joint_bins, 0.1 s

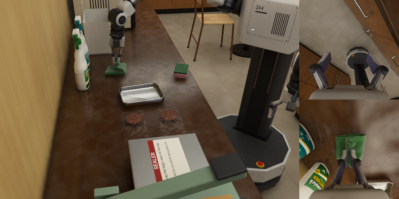R joints 125 35 67 -27 -51 127, 615 -570 918, 6 -7 -100, -62 78 -9, 7. L joints 124 0 68 0 -56 0, 680 247 958, 0 0 -100, 0 -100 0, 96. Torso joints 634. Camera 1554 307 1556, -67 -48 -56, -59 81 1

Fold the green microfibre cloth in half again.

126 128 125 130 127 126 15 128 128 128 128 128 128 255 128
